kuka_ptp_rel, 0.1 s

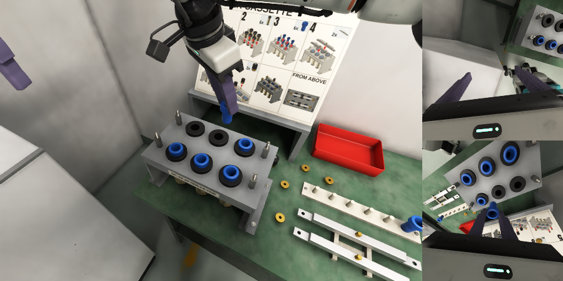R joints 110 -1 -99 70 -83 100 -54, 510 -15 309, 16 -28 -95, 85 53 -1, 35. L joints -17 125 35 94 125 -99 23, 399 389 428, 0 0 -100, 0 -100 0, 128. Torso joints 407. Base. Head 3 49. Camera 147 5 593, 65 4 -76, 5 -100 0

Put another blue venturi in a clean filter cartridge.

R: PTP_REL {A1 -0.70, A2 -0.19, A3 -0.27, A4 0.28, A5 -0.59, A6 -0.96, A7 -0.03}
R: GRIP(25.8)
L: PTP_REL {A1 0.05, A2 -0.04, A3 -0.01, A4 0.05, A5 -0.01, A6 -0.02, A7 0.03}
